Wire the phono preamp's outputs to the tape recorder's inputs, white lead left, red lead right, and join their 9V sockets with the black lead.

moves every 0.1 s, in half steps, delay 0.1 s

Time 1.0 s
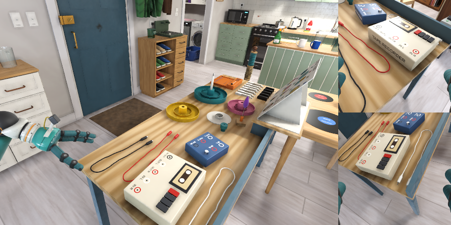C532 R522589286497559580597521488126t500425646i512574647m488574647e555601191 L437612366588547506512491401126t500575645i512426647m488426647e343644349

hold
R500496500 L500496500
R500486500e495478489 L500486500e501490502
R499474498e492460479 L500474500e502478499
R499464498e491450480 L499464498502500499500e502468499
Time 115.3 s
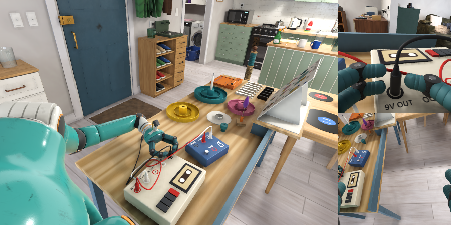C532 R564545259534559573581522445126t500425646i512574647m488574647e532551154 L508633388564513424424498435023t500521629i512481630m488481631e419614380

hold
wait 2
L484494518
L466486539
L455478554
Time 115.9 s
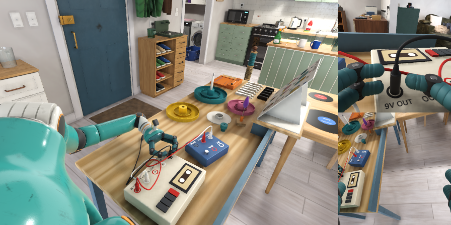C532 R564545258534559573581522445126t500425646i512574647m488574647e532551154 L507633390564513424424498436024t500521629i512480630m488480630e419613381

L451470558504502501500
L462468547515508504500
L477470530527514508500
L484466521536518512500
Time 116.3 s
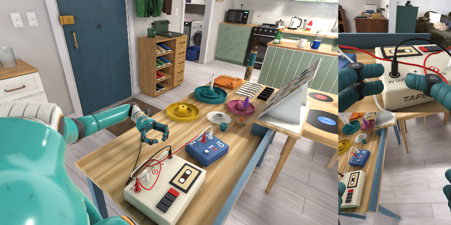C532 R564545259534559573581522445126t500425646i512574647m488574647e532551154 L497627401562517423422500437024t500521629i512480630m488480630e418606386

L484460521540520513500
L483458522543520512500
L482462524545520514500
L480478530546520515500
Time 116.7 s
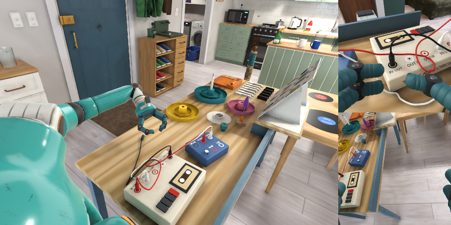C532 R564545259534559573581522445126t500425646i512574647m488574647e532551154 L493618407546549426412511453024t500521629i512480630m488480630e416590395

L478494536548518513500
L474506538546518512500
L474514538545518514500
L474514538546516515500
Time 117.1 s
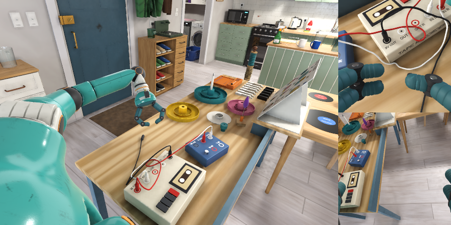C532 R564545259534559573581522445126t500425646i512574647m488574647e532551154 L487618416530577443406516471024t500521629i512480630m488480630e415580399

L472514537546516515500
L470514537546516515500
L468516539546516515500
L466518535546518515500
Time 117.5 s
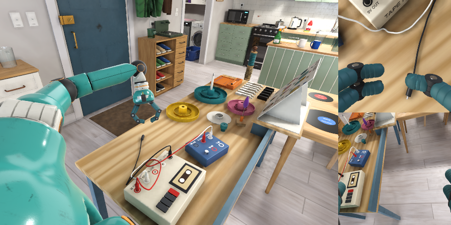C532 R564545259534559573581522445126t500425646i512574647m488574647e532551154 L482621424517593468402513487024t500521629i512480630m488480630e411574399

L467524530546516515500
L474534521543516512500e470486490
L484542511536514512500
L492544504526510509500
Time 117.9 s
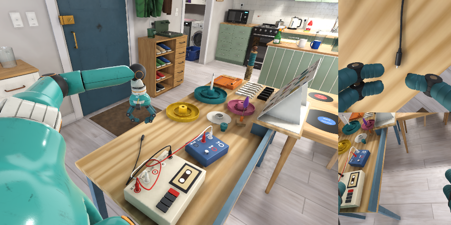C532 R564545259534559573581522445126t500425646i512574647m488574647e532551154 L475627431505600500400505503024t500521629i512480630m488480630e405570397

L497540500515506504500
L498524499507502500500
hold
hold
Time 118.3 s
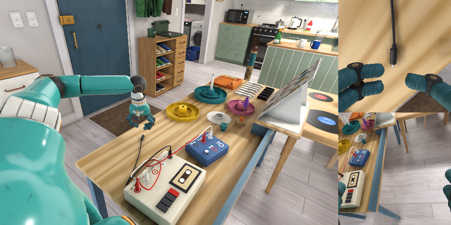C532 R564545259534559573581522445126t500425646i512574647m488574647e532551154 L473635432501599514400500508024t500521629i512480630m488480630e403571396

hold
L504524498
L505548496500502500500
L505554496
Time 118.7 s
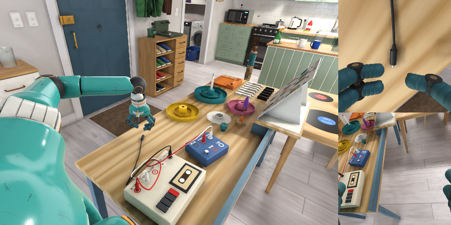C532 R564545258534559573581522445126t500425646i512574647m488574647e532551154 L474637432501599514400500508024t500521629i512480630m488480630e404572396

L501548498
L500542500
L500538500
L501530498
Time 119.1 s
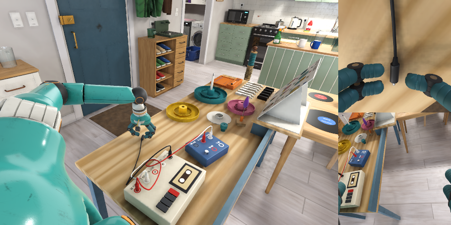C532 R564545259534559573581522445126t500425646i512574647m488574647e532551154 L474648431501599514400500509024t500521629i512480630m488480630e405577396

L500520500
hold
L500502500
hold
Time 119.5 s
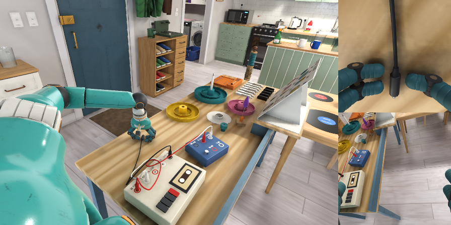C532 R564545258534559573581522445126t500425646i512574647m488574647e532551154 L474653431502599514400500509024t500521629i512480630m488480630e406579395

hold
Lt500494500i500504500m500505500
hold
Lt500495500i500504500m500505500
Lt500497500i500504501m500505500
Lt500498500i500504500m500505500
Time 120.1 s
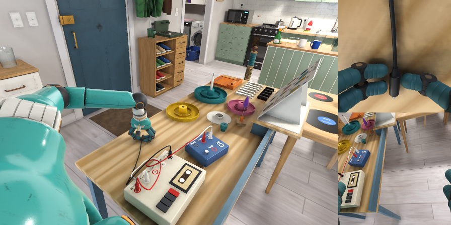C532 R564545259534559573581522445126t500425646i512574647m488574647e532551154 L474653431502599514400500509014t500515629i512484630m488485630e406580395

Lt500497500i500505500m500505500
Lt500497500i500505500m500502500
Lt500502500i500505501m500499500
Lt500498498i500501499m500503498
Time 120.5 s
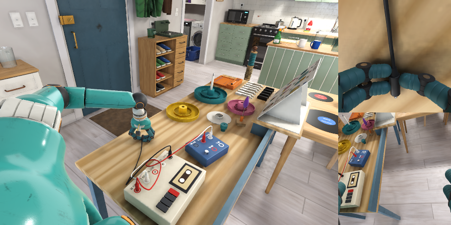C532 R564545258534559573581522445126t500425646i512574647m488574647e532551154 L474653431502599514400500509008t500514630i512489631m488488631e406580395

Lt500491494i500505496m500508496
Lt500485490i500509493m500512493
Lt500485490i500511493m500513493
Lt500486491i500511494
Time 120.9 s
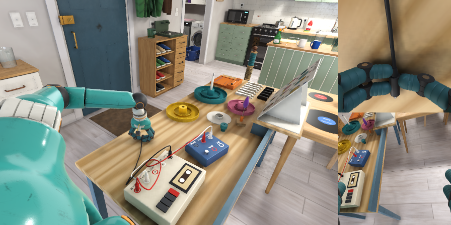C532 R564545259534559573581522445126t500425646i512574647m488574647e532551154 L474653431502599514400500509006t500512629i512490629m488489630e406580395

hold
L500496500
L500488500t500485491i500511494m500514493
L500480500
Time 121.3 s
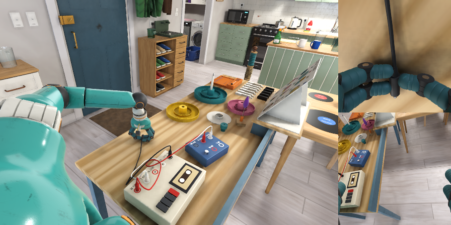C532 R564545259534559573581522445126t500425646i512574647m488574647e532551154 L474652431502599514400500509006t500512629i512491629m488489630e406579395

L500474500
L502468501
L500462500
L500468500
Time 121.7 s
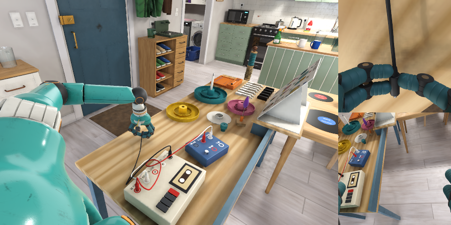C532 R564545259534559573581522445126t500425646i512574647m488574647e532551154 L474646431502599514400500509005t500512629i512490630m488489631e405576396

L500486500
L500498500499500502500
L500500500
hold
